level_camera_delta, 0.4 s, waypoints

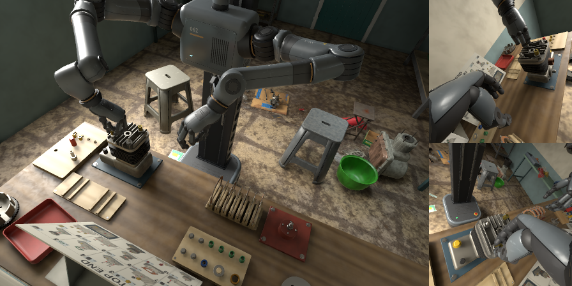R -296 632 636, -21 98 -3, 97 22 14, 4, tips 17 37 123, 24 55 124, 6 61 125, -13 40 63. L -12 589 570, 0 100 0, 87 0 50, 47, tips 17 -15 124, 26 -78 125, 6 -78 125, -13 -40 66. Base. Camera 832, 7 72 69, 100 -9 0

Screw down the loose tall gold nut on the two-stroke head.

R501500497499604500496t502519493i499492497m500488495r500501496 L500500499500500500501t500500500i500499500m500500500r500500499 B500500500
